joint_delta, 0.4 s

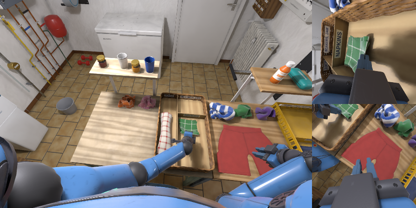R joints 58 2 121 27 -115 -94, 347 -467 244, 40 14 -91, 72 -66 21, 18. L joints -51 19 51 -39 -35 -20, 503 -185 35, 67 -26 -70, -72 1 -69, 2. Torso joints 801. Base. Head 6 54. Camera 103 7 917, 58 6 -81, 10 -99 0

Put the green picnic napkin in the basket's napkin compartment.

L500500499498501502516 B500500500
